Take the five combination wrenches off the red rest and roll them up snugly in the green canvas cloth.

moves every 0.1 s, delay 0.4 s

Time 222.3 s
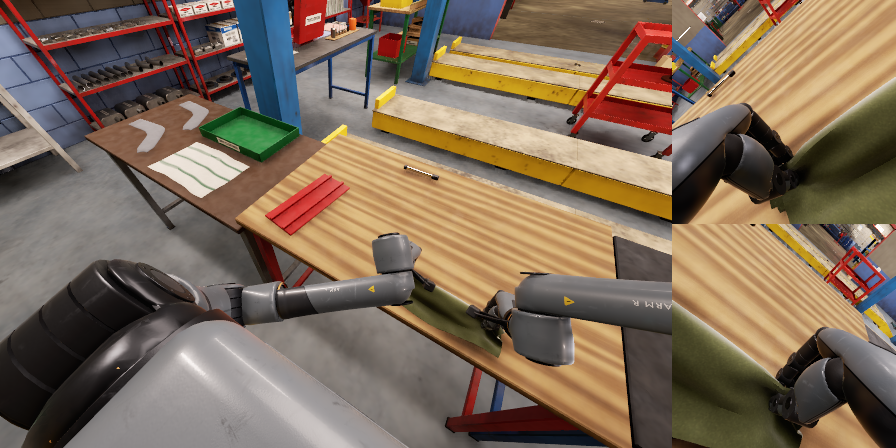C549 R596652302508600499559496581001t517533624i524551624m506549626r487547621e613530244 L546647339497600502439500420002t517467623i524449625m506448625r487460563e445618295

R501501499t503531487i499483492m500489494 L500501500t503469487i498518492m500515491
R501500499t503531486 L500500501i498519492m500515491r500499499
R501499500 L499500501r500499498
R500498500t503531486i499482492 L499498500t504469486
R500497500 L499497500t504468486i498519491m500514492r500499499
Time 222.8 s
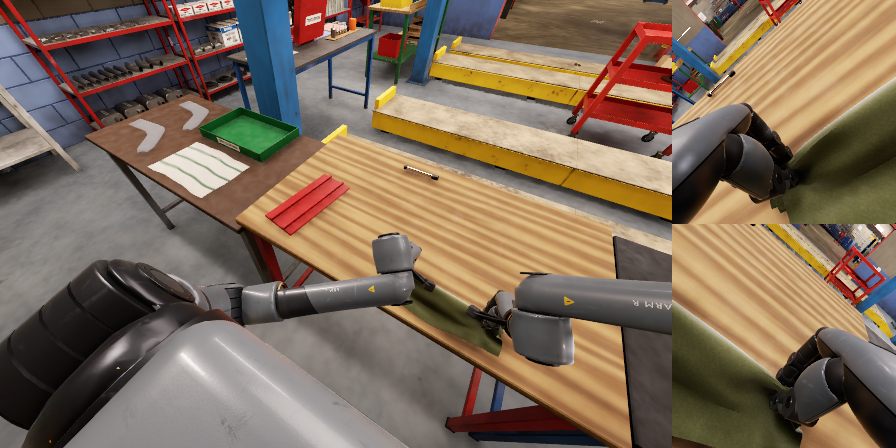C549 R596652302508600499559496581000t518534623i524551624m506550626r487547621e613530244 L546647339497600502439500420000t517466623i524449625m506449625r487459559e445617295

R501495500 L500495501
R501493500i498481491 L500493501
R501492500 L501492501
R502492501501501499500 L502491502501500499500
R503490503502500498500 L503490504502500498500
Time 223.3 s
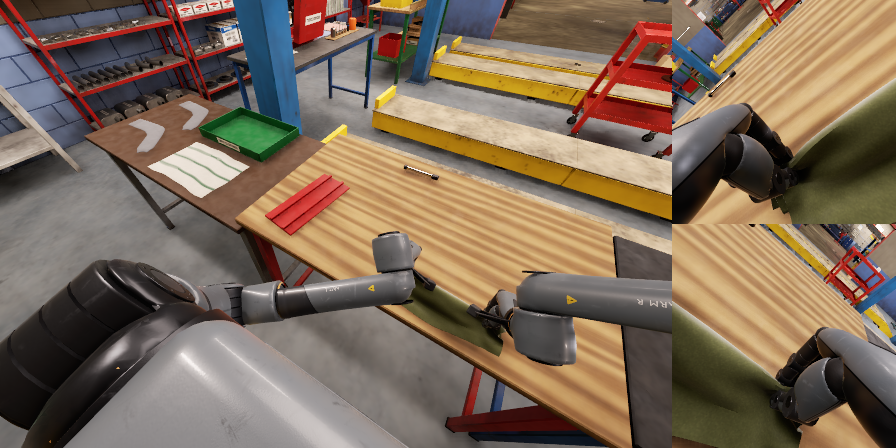C549 R596650302508600499559496581000t517535623i524551625m506550626r487547621e613529244 L546645339497600502439499420000t517466623i524449625m506451624r486458557e445617295

R503489505502500498500 L503489504502500498500
R503490505502500499500 L504489505502500499500
R504490506502500499500 L504490506502500499500
R505491506502500499500 L504492506502500498500
R504493506502500498500 L504493506502500498500
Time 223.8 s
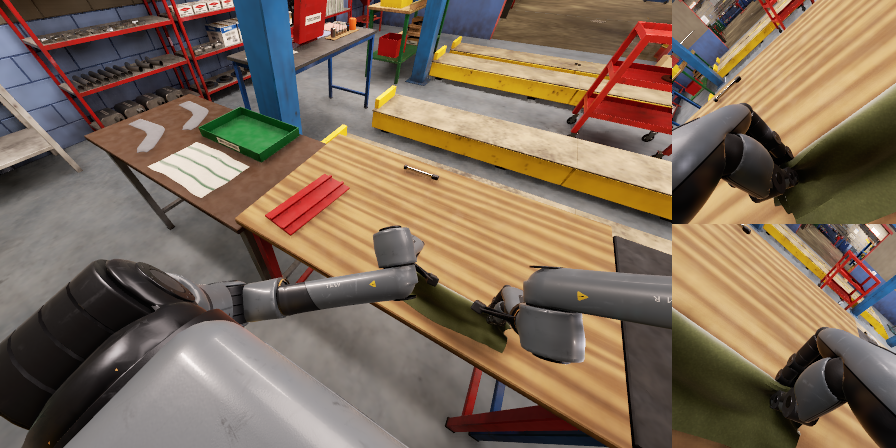C549 R597646303510599501559493581000t517535623i524551625m506550626r487547621e613526242 L547641340499600504439502420000t517465623i524449625m506451624r486458557e446617296

R502496503t504531486
L500498501
hold
L500499500
hold
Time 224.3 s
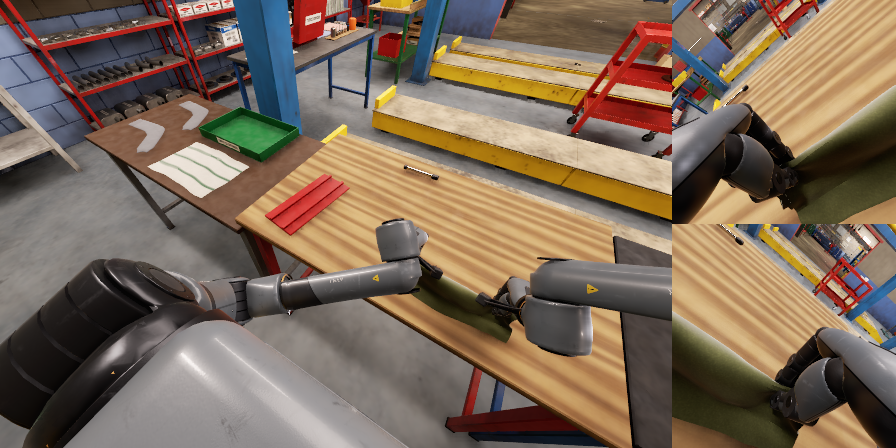C549 R599641306512599504559489580000t517535623i524551625m506550626r487547621e613524240 L549636343501600507440506421000t517465623i524449625m506451624r486458557e447616298

hold
hold
hold
R501498502 L501498502501500500500
R503496505501500499500 L502496504502500499500
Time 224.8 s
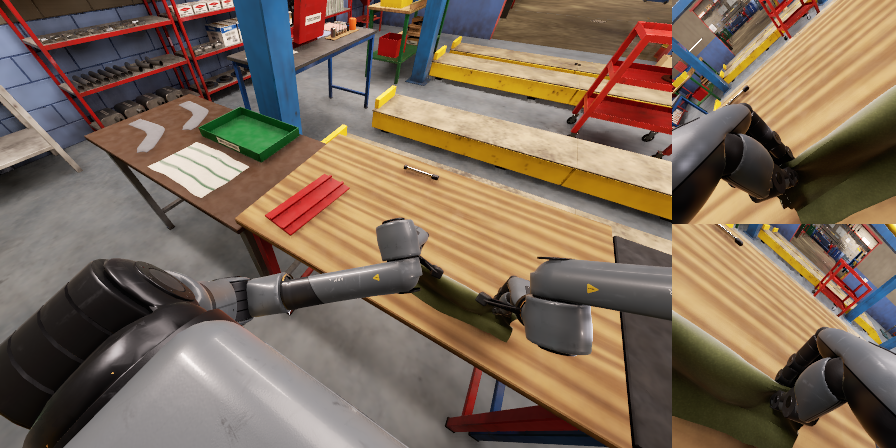C549 R600641306513599504559489580000t517535623i524551625m506550626r487547621e613524240 L549636343501600507440506421000t517465623i524449625m506451624r486458557e448616298

R505493507502500499500 L504494506502500498500
R507492509503500498500 L505492508502500498500
R508491511503500498500 L507491510503500498500
R509491512503500497500 L508491512504500497500
R510492513504500497500 L509492513504500497500
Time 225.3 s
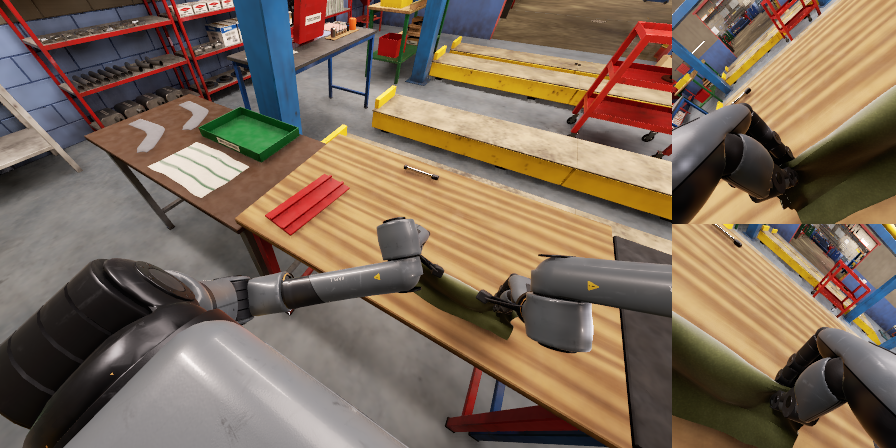C549 R601640308513599505559488580000t517535623i524551625m506550626r487547621e613523240 L550635344502600509440508421000t517465623i524449625m506451624r486458557e448616298

R510493514504500497500 L509493514504500497500
R510494515503500497500 L510494514504500497500
R510495515503500498500 L510495514504500497500
R510496515504500498500e498501506 L510496515504500497500e505495508
R510497515504500497500 L510496515503500497500
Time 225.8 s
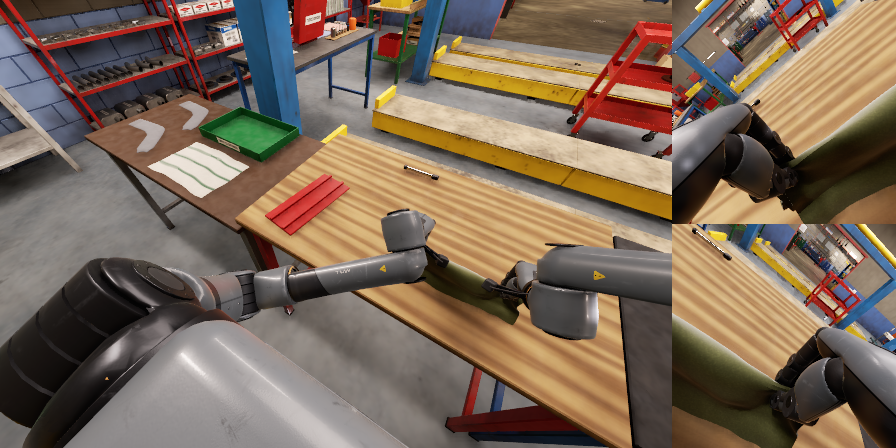C549 R606635314518598511558480579000t517535623i524551625m506550626r487547621e613522240 L554631351507599515440516421000t517465623i524449625m506451624r486458557e451615301

R510497515504500497500 L510497515503500498500
R510498514504500498500 L510498514504500498500
R510499513503500498500 L509498513504500497500
R510500511503500498500 L508499511503500497500
R506499508502500498500 L506499508
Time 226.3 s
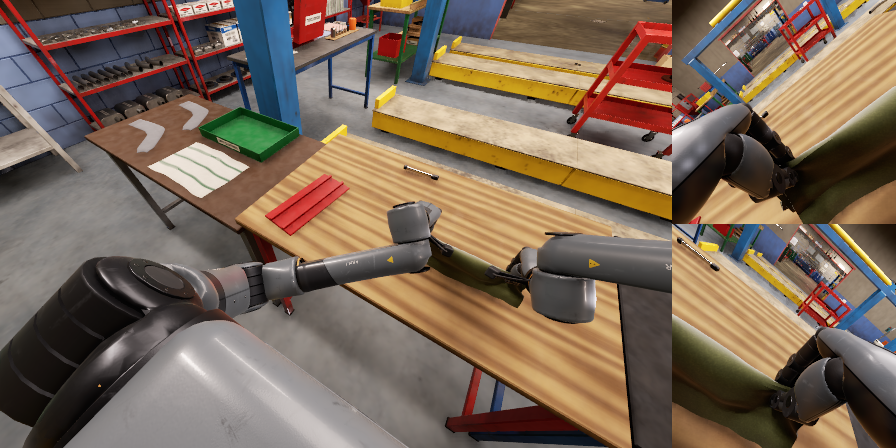C549 R611633323523596518557472578000t517535623i524551625m506550626r487547621e612523243 L560628359511597521441524423000t517465623i524449625m506451624r486458557e455613304

R503499506 L503500505501500499500
R502499503501500499500 L501500503
hold
hold
hold
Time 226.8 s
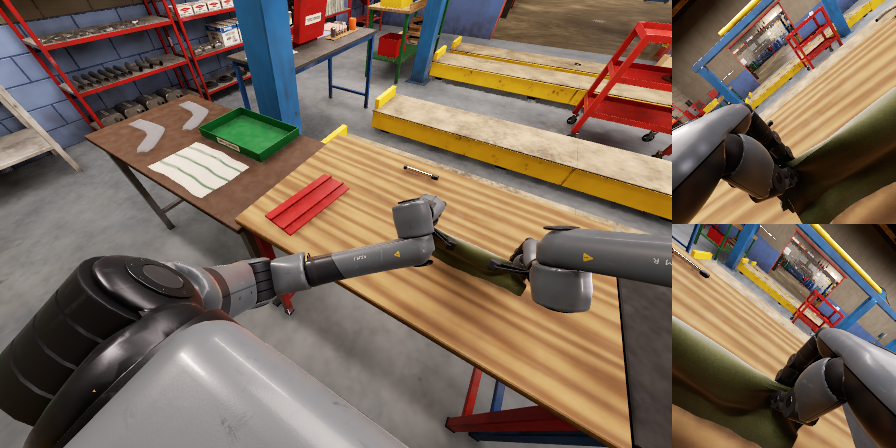C549 R616633330526594522556467576000t517535623i524551625m506550626r487547621e612526245 L564628365515595526442530424000t517465623i524449625m506451624r486458557e458612306

hold
hold
hold
L499499499
hold
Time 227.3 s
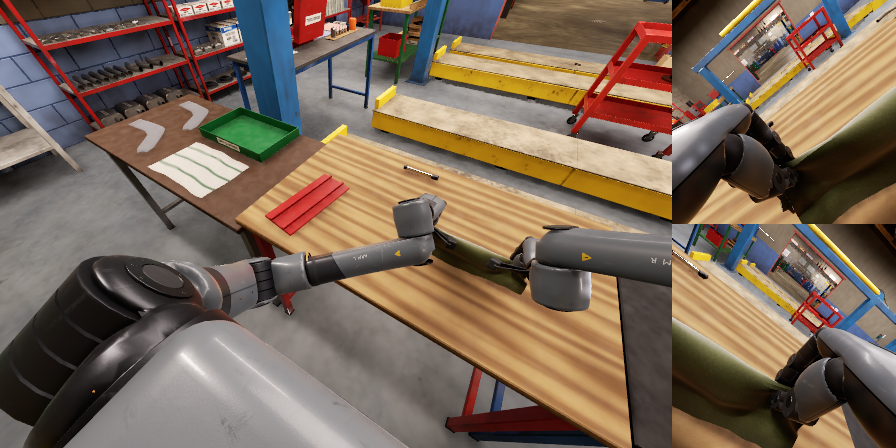C549 R617633330526594523556466576000t517535623i524551625m506550626r487547621e612526245 L565628366515595526442530424000t517465623i524449625m506451624r486458557e459612306

L499499500
hold
hold
hold
R500500501501500499500 L500500501501500499500
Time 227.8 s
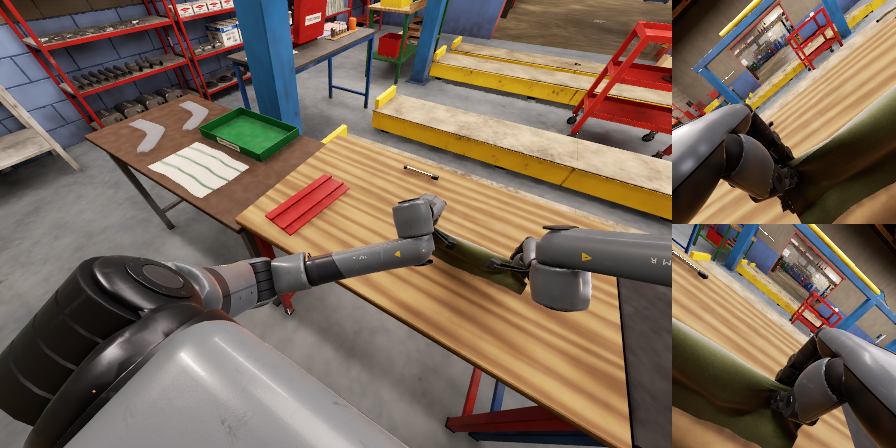C549 R617633330526594523556466576000t517535623i524551625m506550626r487547621e612526245 L565628365515595526442530424000t517465623i524449625m506451624r486458557e458612306

R501501502 L501500502502500499500
R503502502502500498500 L502502504503500499500
R504503503504500497500 L503503506503500498500
R504505504505500497500 L503504507504500497500
R504507505505500497500e499510507 L504505507504500497500
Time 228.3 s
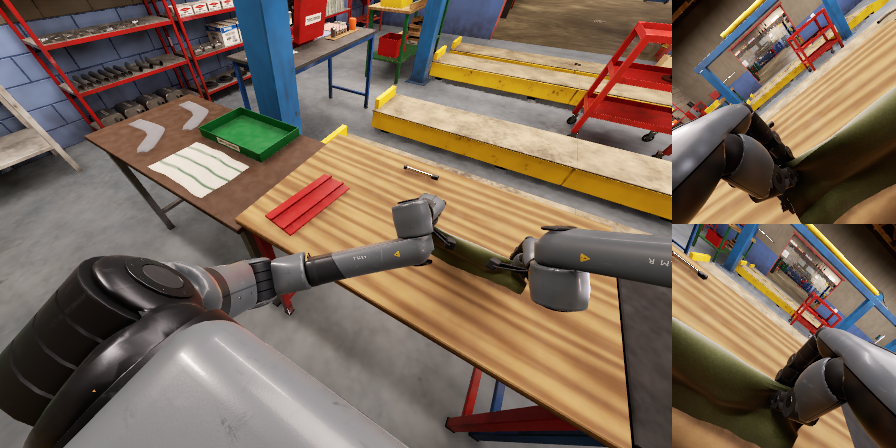C549 R617633331527593523555465576000t517535623i524551625m506550626r487547621e612527245 L565628366516595527443531424000t517465623i524449625m506451624r486458557e458612306

R503508504504500496500e491503516 L504507507504500497500
R501509502504500496500e482496525 L503507505505500496500
R497508499504500497500e473490531 L499508501504500497500
R496506495503500498500e468487531 L496508497503500498500
R496503492e477491520 L494506494502500498500
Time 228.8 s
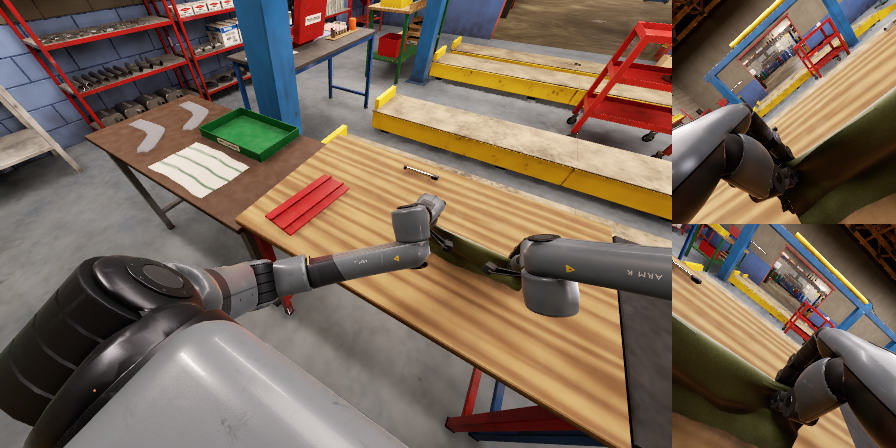C549 R619636333531590530554457573000t517535623i524551625m506550626r487547621e612531247 L567631369520592533444538427000t517465623i524449625m506451624r486458557e459613306

R495502491e490496508 L494504492
R496501490e495498504 L494502491
R496502490e495498504 L494502490
R495502491e494498504 L493502490
R494501492500500499500e494498504 L492503491
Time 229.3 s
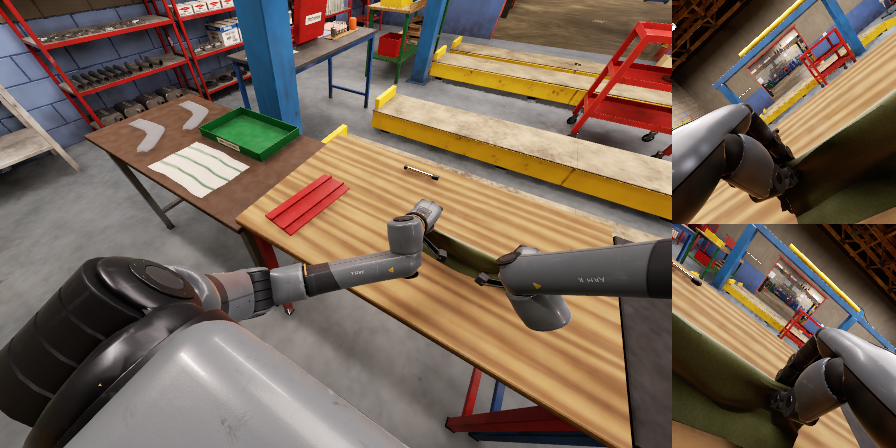C549 R618639332534587535552452571000t517535623i524551625m506550626r487547621e600527260 L566634368524589538446545429000t517465623i524449625m506451624r486457557e458614302

R494500491e495498503 L492502491
R494501491e496498503 L493501491
R494502490e497499503 L494502491
R494502490e497500503 L494502491
R494502492e496500503 L493502492
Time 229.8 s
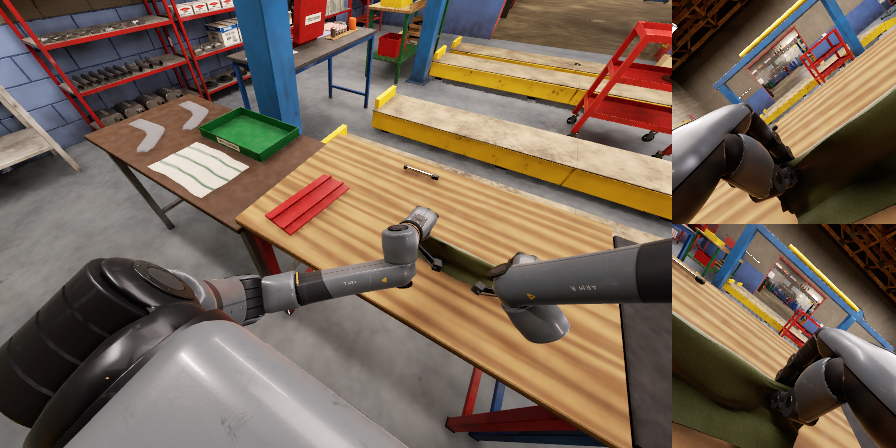C549 R615640327535587535551451571000t517535623i524551625m506550626r487547621e597526263 L562636363524589538446545429000t517465623i524449625m506451624r486457557e453616299

R495502494e497500502 L494501494
R496501495e498500502 L496501495
R498501496e498500501 L497501496
hold
hold
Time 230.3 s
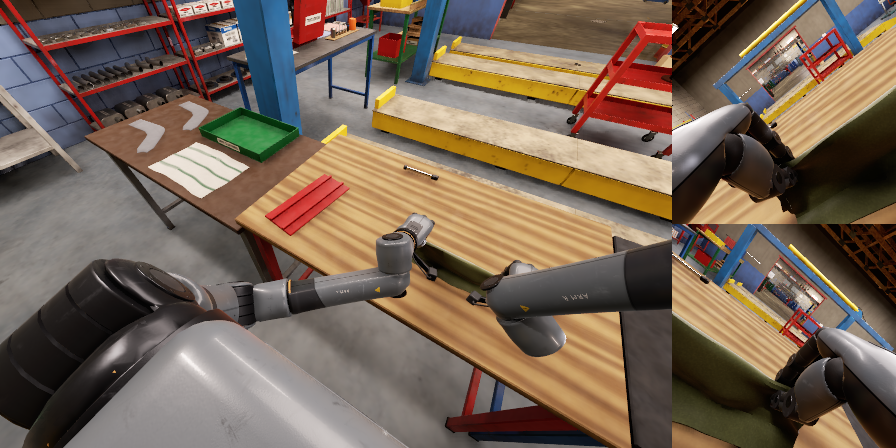C549 R611641323535587535551451571000t517535623i524551625m506550626r487547621e594526265 L559637359524589538446545429000t517465623i524449625m506451624r486458557e449618296

hold
hold
R499500498 L499501499
R498501496 L499502498
R497503495499500501500 L498503496
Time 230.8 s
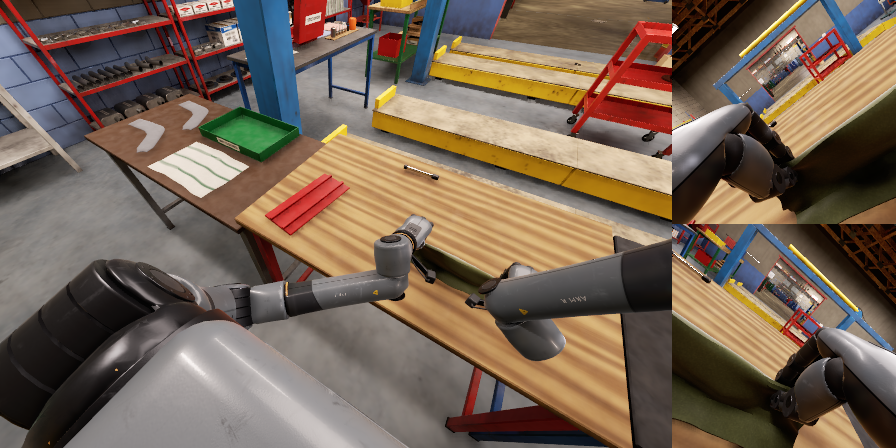C549 R611641322535587534551451571000t517535623i524551625m506550626r487547621e594525265 L558637357524589538446545429000t517465623i524449625m506451624r486457557e448618295

R496504494 L496504494500501501500
R496505493499500501500 L494505492499501501500
R495506492499500501500 L494506492
R494506491498501501500 L494506492499500501500
R493505491 L494505492498500501500
R494504491498500501500 L494504492498500501500
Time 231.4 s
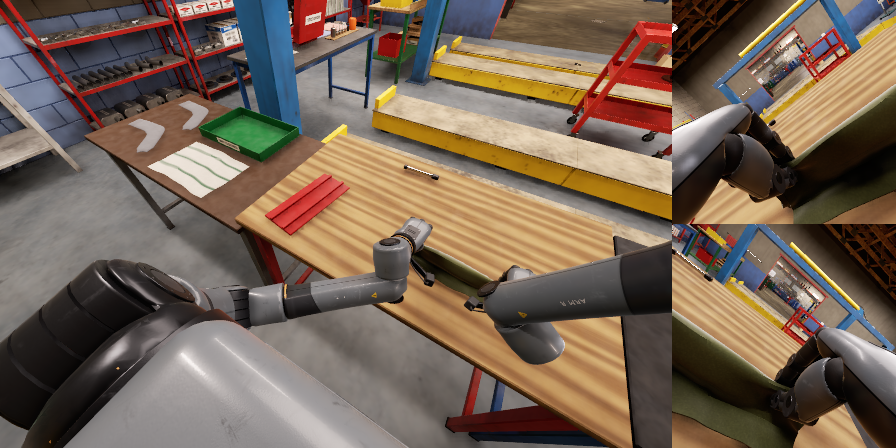C549 R610643320534588534552452571000t517536623i524551625m506550626r487547621e594526265 L557639356523589538445545429000t517465623i524449625m506451624r486457557e447618294

R494504491 L494504492499500502500e494498498
R494503491499500501500 L493504491499500502500e494498498
R493503491498500502500 L493504491498500501500
R493503491 L494503491
R494502491499500501500 L494502491499500501500
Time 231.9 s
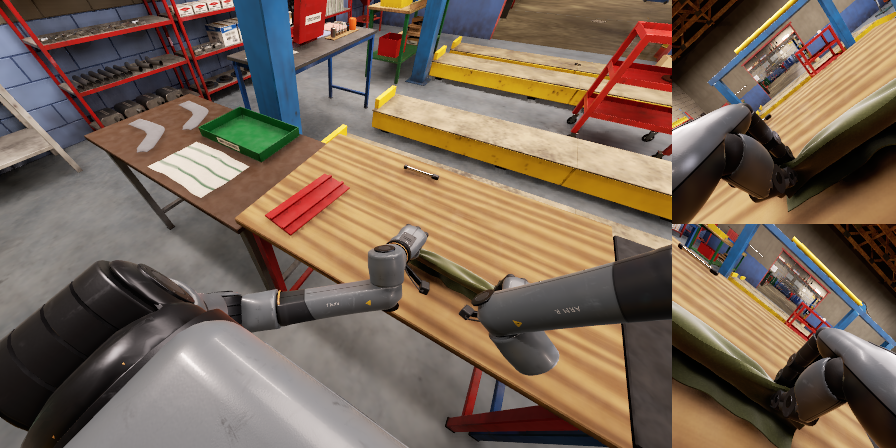C549 R606646315533589531553455572000t517536623i524551625m506550626r487547621e594527266 L554641352522591535444542428000t517465623i524449625m506451624r486457557e444619291

R493501491499500501500 L493502491
R493501490499500501500 L493501491499500501500
R494501490498500501500 L494500490498500501500
R494501490 L494501490
R494500491499500501500 L493501491499499501500
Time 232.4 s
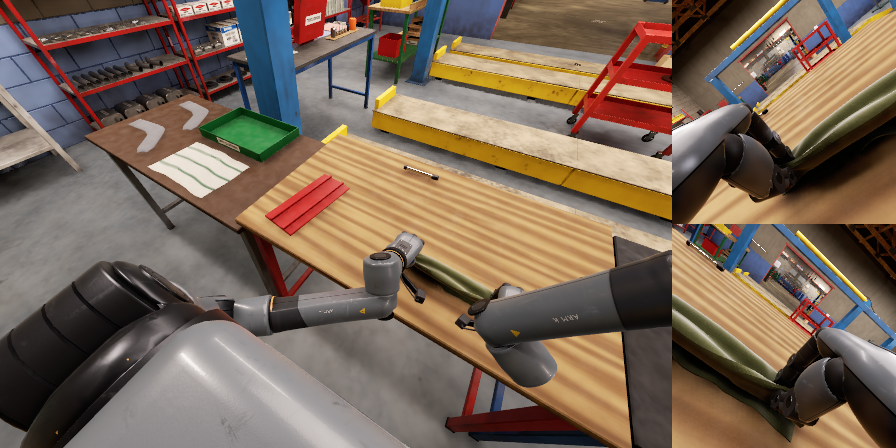C549 R603648310531591529554458573000t517535623i524551625m506550626r487547621e594528266 L551644347520592533443539427000t517465623i524449625m506451624r486457557e440619289

R494501491499500501500 L493500491499499502500
R494500491 L494501491499500501500
R495500492499500500500 L494501492499500501500
R496500495 L495501494
R497500497499500501500 L497500496
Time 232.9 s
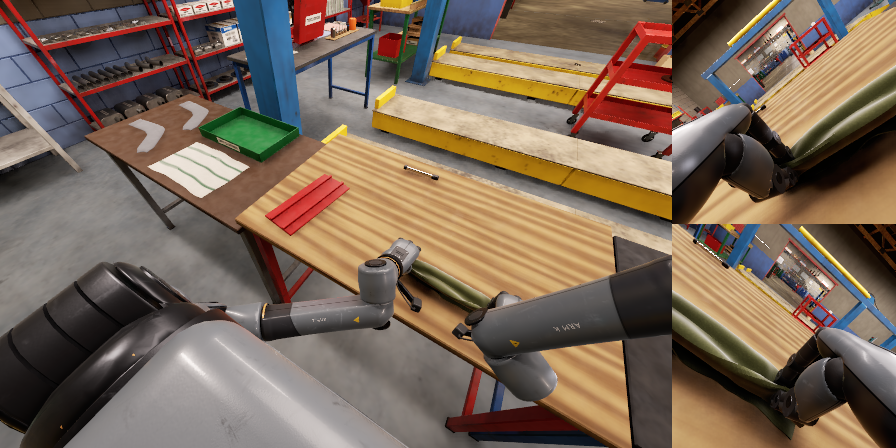C549 R599648305529592527555461574000t517535623i524551625m506550626r487547621e594528266 L547644342519593531443536426000t517465623i524449625m506451624r486458557e437619286

R499500498
R500500499
hold
hold
R501499501499500500500e497497501 L500499501499500501500
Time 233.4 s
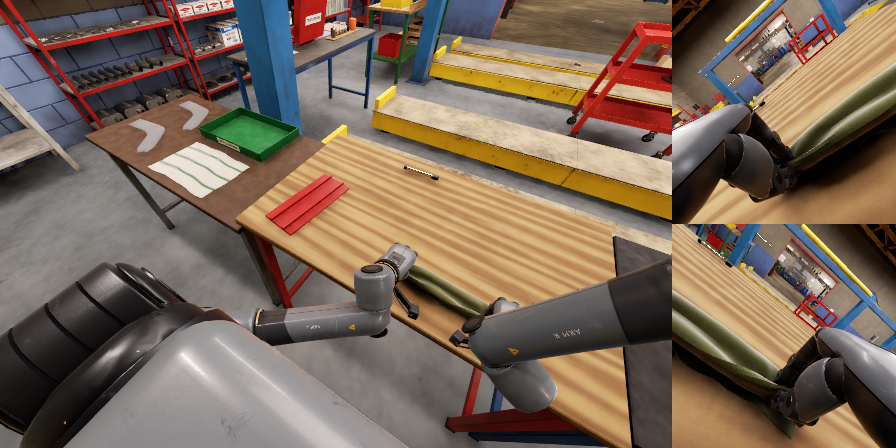C549 R597649302528592525555463574000t517535623i524551625m506550626r487547621e594528266 L545644338517594530443535426000t517465623i524449625m506451624r486457557e435619284

R502498502498500501500e497493500 L501497502497500501500e502498508
R503496504497499502500 L502494504496500502500
R504494505495499503500 L503493505495500503500
R505493507494500504500e503484491 L505492506494500504500
R506494509493500505500e506485488 L505492507493500505500
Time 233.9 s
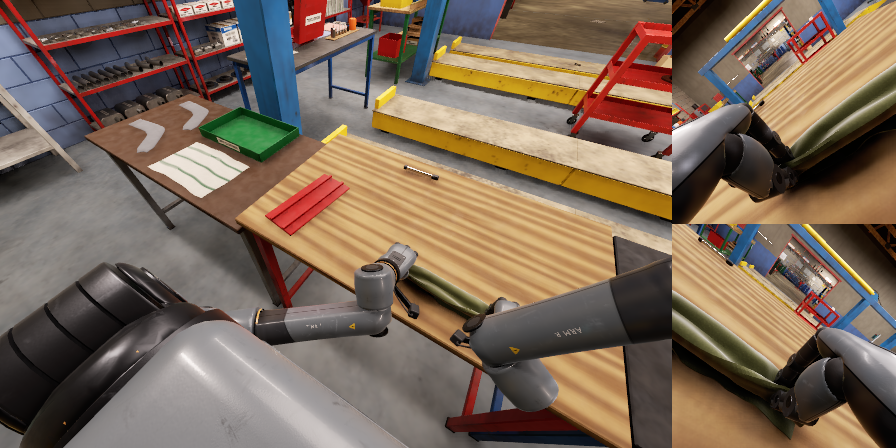C549 R597648302528593524556464575000t517535623i524551625m506550626r487547621e594527266 L545644338517594529442533425000t517465623i524449625m506451624r486457557e435619284

R507495509493500505500e506487488 L505492509493500506500
R507495509493500505500e505488489 L506493510493500506500
R507495510492500506500e506490489 L507494511492500505500
R507496510492500506500e507493490 L507496511492500505500
R507497510493500506500e505496493 L507497511493500506500
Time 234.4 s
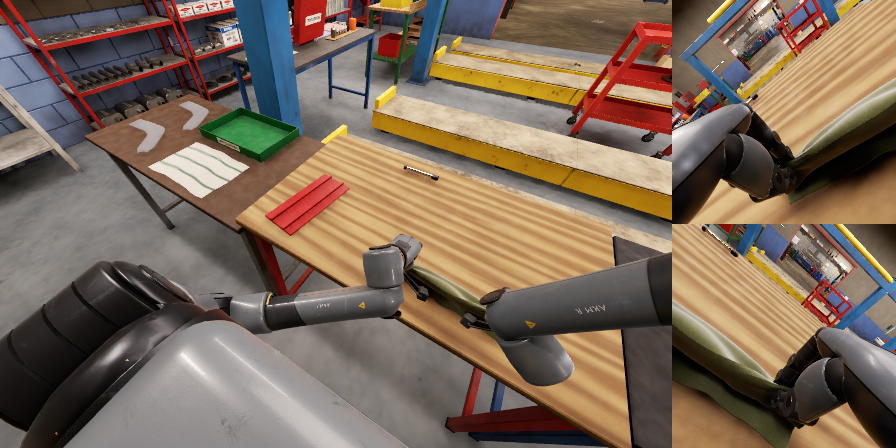C549 R599646305521597515557476578000t517535623i524551625m506550626r487547621e595520262 L547641342510598519441521422000t517465623i524449625m506451624r486457557e440618290

R507499510493500506500e502497496 L508498511493500506500
R508500511492500506500e499499499 L508500510492500506500
R508501511492500506500e497500502 L508501510492500505500
R507501510492500506500e497502504 L508501510493500505500
R507502510492500505500e504506500 L507502510493500505500
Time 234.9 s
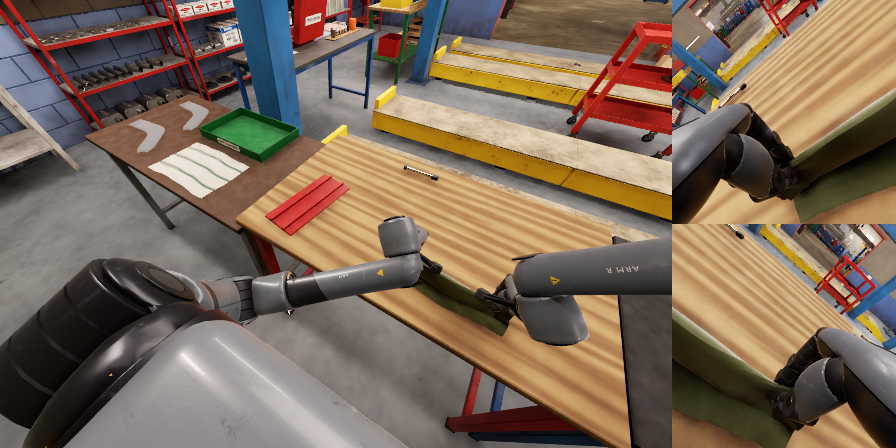C549 R602645310510599501559493580000t517535623i524551625m506550626r487547621e598516257 L551640347499600504439503421000t517465623i524449625m506451624r486457557e450616298

R507503509493500505500e511511496 L507503510493500505500
R508504509493500506500e515514494 L507504509493500506500
R507505510493499506500 L507505510493500506500
R507505510493499506500 L507506510493500505500
R507506509493500505500 L506506510493500504500
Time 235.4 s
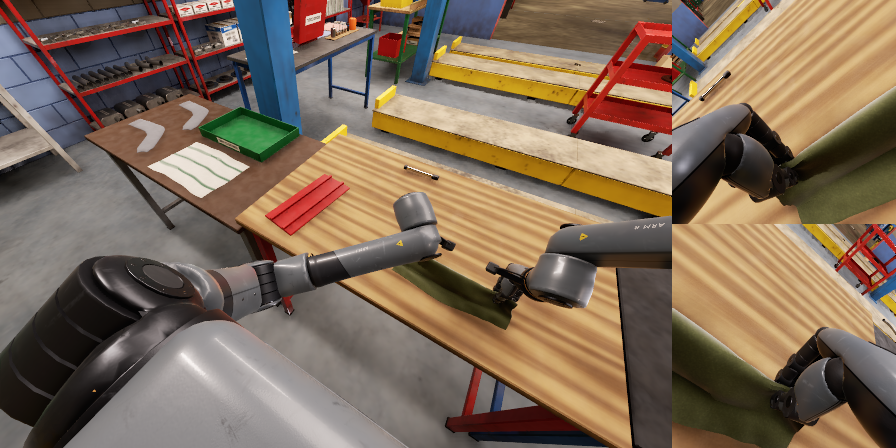C549 R606646315500599486559511580000t517535623i524551625m506549626r487547621e598517257 L555641353489599490440485421000t517465623i524449625m506451624r486457557e461613305

R507506509494500505500 L506505510494500504500
R506506508494500505500e512526493 L506505510494500505500
R506505507494500505500e509526495 L506505510494500505500
R507505507495500504500e505522498 L506505508495500504500
R505504507496500503500e503518500 L505504507496500503500
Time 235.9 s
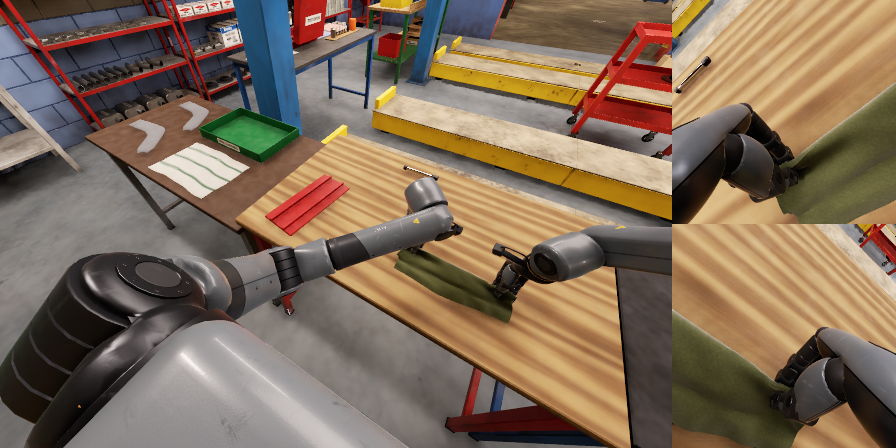C549 R609650320491596473557527578000t517535623i524551625m506549626r487547621e606528254 L559645358479595477442469425000t517465623i524449625m506451624r486457557e471608310

R503503505497500502500e502514500 L503502505497500502500
R502503502498500502500 L502501503498500501500
L501501502
R501500501
hold
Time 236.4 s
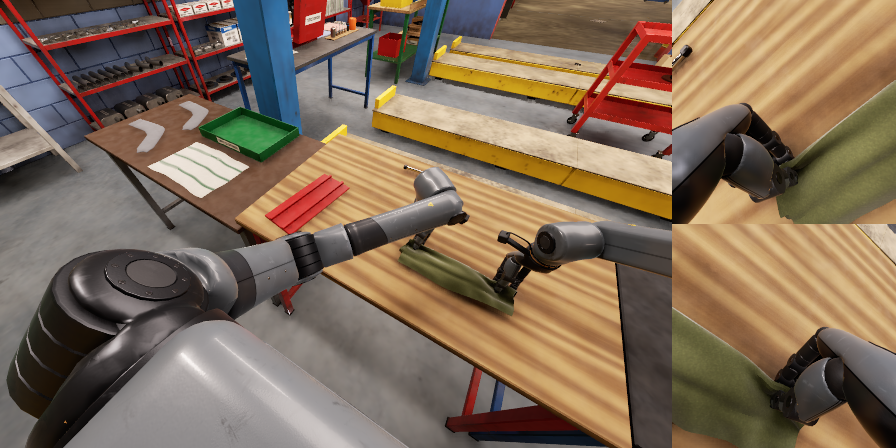C549 R611652323483592464554539574000t517535623i524551625m506549626r487547621e610541252 L562648362472590467445457429000t517465623i524449625m506451624r486457557e481601313

hold
hold
hold
Ri499482492 L500499500i498519492
R500499500t502521491i499490495m500496496r499506501 L500498501t502479491i499510495m500505495r500501502
R500497500t501503498i501507500m500510499r499513501 L500497501t501497498i501494500m500490499r500502506
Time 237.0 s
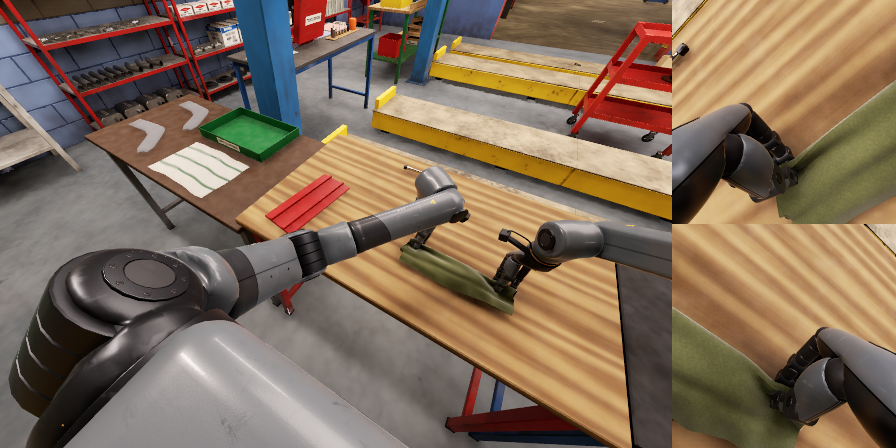C549 R612653324482591463554541574000t517535623i524551625m506549626r487547621e611543252 L563648363471590466445456429000t517465623i524449625m506451624r486457557e483600314

R500495500t500490500i502517500m500518499r498517501 L500496500t500510500i502483499m500481500r500502507
R500494500501500499500t500486501i502517501r498518500 L500494500501500499500t500514501i502482499m500481501r500502507
R500493501503500498500t499486501i501514499m500512500r499510499 L500492500503500498500t499513501i501485499r500500505
R500491501506500496500t500494500i501505499r500505499 L500491500505500496500t500505500i501495500m500496500
R499490499507500495500t500499500m500502500e503486493 L500490499507500495500t500501500
R498489498508500494500e504486491 L499489497508500494500
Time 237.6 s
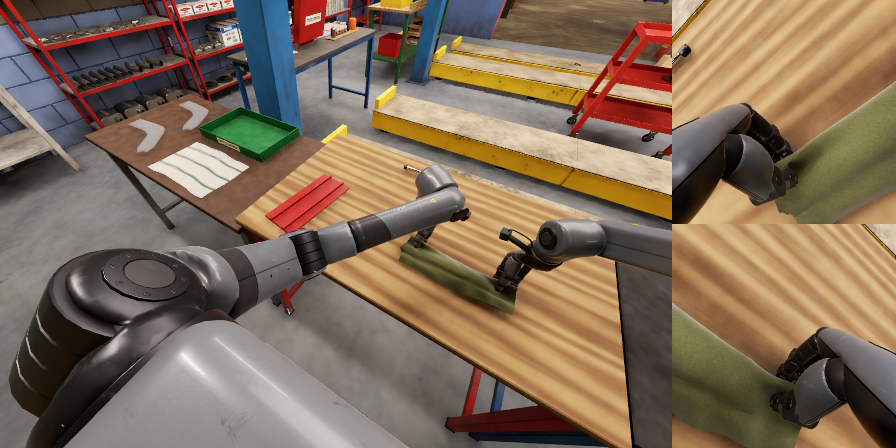C549 R612651324482591463554540574014t517532623i525562625m506562624r486562622e611542252 L563647363471590466445456429014t517469623i525438625m506437624r487460563e483600314

R498488497509500493500e502483492 L498489495509500494500
R496489494509500493500e500481492 L496490494509500494500
R494490492509500494500e500483491 L495491493509500493500
R493493490509500494500e502487490 L493493491509500493500
R492496488508500493500e503491490 L491495488509500494500
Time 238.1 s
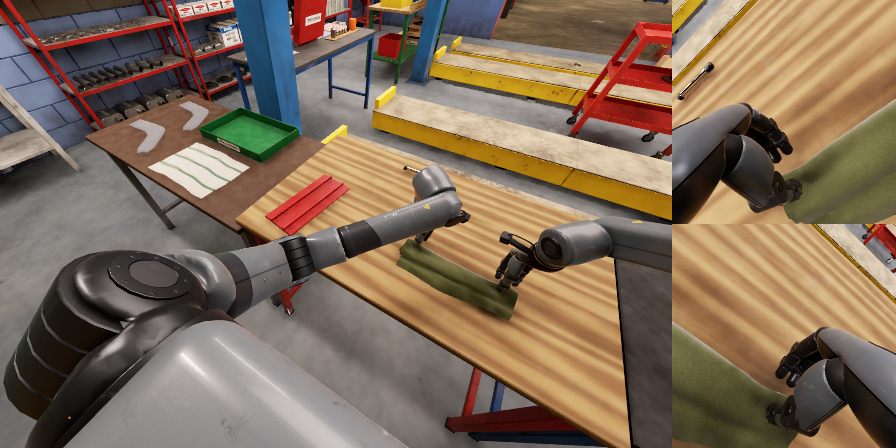C549 R612647324490596475557526578030t517523623i526570624m506570624r485570621e612536249 L562641363480595478442470424031t517477623i526430624m506430624r487460567e477603313

R492499486508500494500 L491498487509500495500
R492501487508500495500 L492501487508500495500
R493502490506500495500 L493503490506500495500
R494504493505500495500 L494505492505500496500
R496505495504500497500e501503501 L495506495504500497500
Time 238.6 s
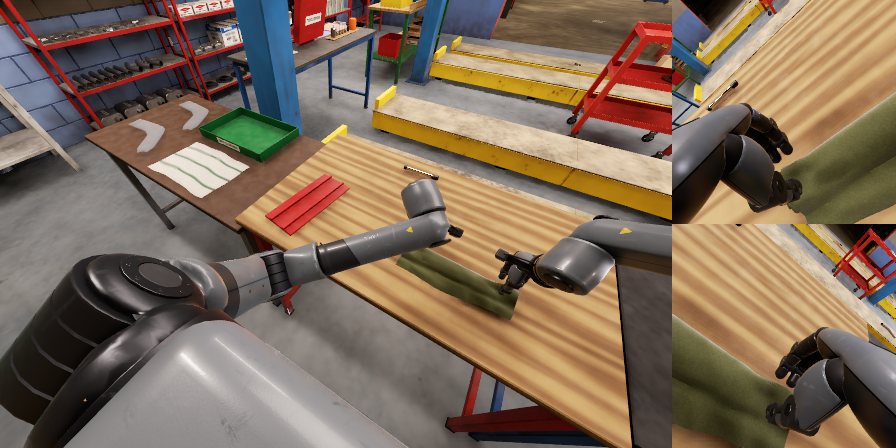C549 R610642320503600492559505581030t517523623i526570624m506570624r485570621e613527244 L559636358492600495440491421030t517477623i526430624m506430624r487460567e466609309

R497506497503500498500 L497507497
R497504498 L499504498
L500502499500500500500
R500500500
hold
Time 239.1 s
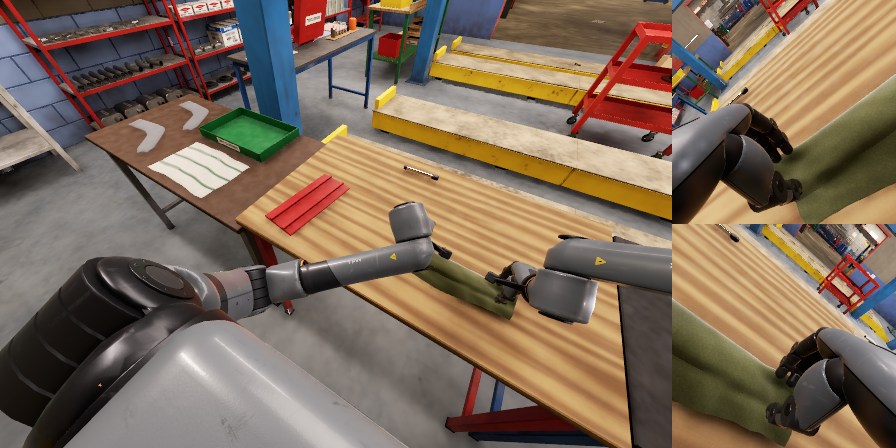C549 R607643316510599503559492581030t517523623i526570624m506570624r485570621e614528241 L556638353499600506439504421030t517477623i526430624m506430624r487460567e457614303

hold
Rt500502500i500499500m500498500r500498500 Lt500498500i500502500m500502500
R500501500i500501500m500499500 L499500499t500497500i500501500m500501500
R499502499t501509498i500496499m500498499r500498500 L499501498t501489498i500504499m500504499r500500498
R499503499t500501500i500497500m500499500 L498503498t500499500i500499500m500500501r500500499
R499504499500501499500t500505499i500498500m500498500r500497500 L498503497501500499500t500494499i500503500m500503500r500500499
R500504499t499497501i500500501m500500501r500499500 L497503496t499504501i500498501m500499501r500500501
R500504500t500502500m500499500r500496500 L497504496t500496499i500502500m500503499r500500499
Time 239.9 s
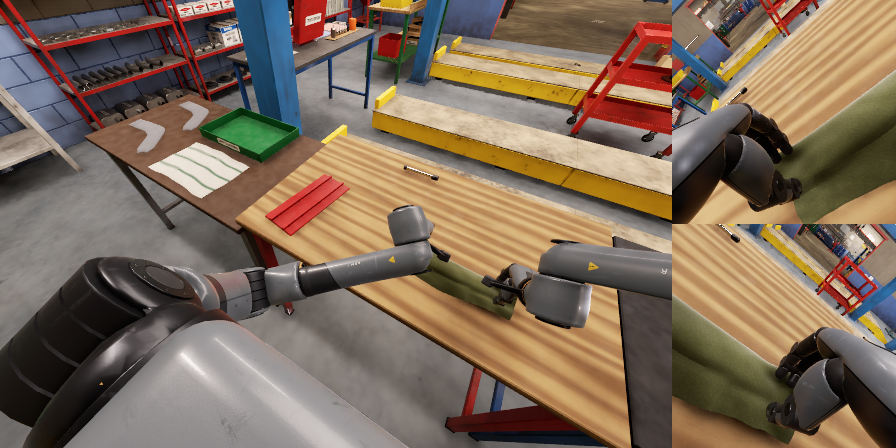C549 R606644316511599503558491581028t517525623i526570624m506569624r485569621e614529242 L556639353499600506439504421028t517475623i526431624m506431624r487460567e456615302

R501504500t500497501m500501500r500501500 L497505497t500504501i500500501m500499500r500500501
R500504500r500502500 L498505498
R500505500 L498505498
R500505500 L498506498i500500499
R500505499 L499506499
